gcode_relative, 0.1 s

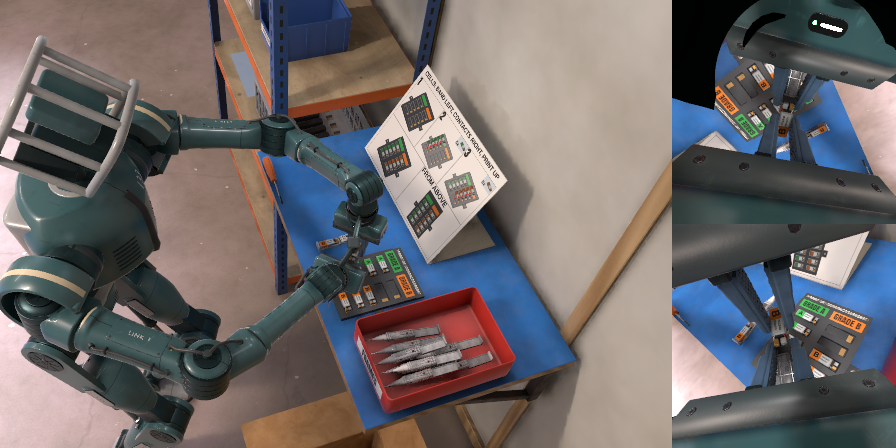R 558 127 90, 19 73 -66, 97 -26 0, 20. L 566 154 122, 1 0 -100, -97 26 -1, 15. Base. Camera 614 -767 1378, -7 61 -79, 98 18 6

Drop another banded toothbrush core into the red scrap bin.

T1 G91 G1 X0.0 Y0.0 Z0.0 A0.0 B0.0 C0.0 S0.0
T2 G91 G1 X0.3 Y-0.2 Z1.2 A0.0 B0.0 C0.0 S0.5
